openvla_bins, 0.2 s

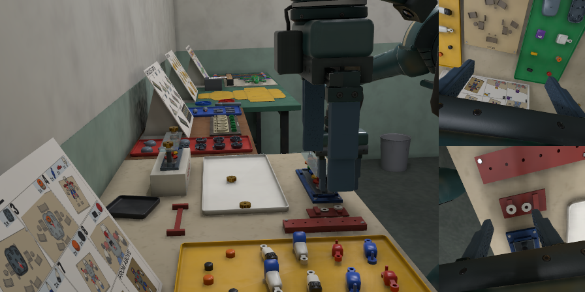R 263 85 1034, 4 96 26, -100 4 -1, 60. L 97 8 431, 4 97 26, -1 26 -97, 110. Base. Camera 429, -4 -97 -26

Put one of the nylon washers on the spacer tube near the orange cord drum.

129 129 128 128 128 128 140 128 128 128 128 128 128 255 128 128 128
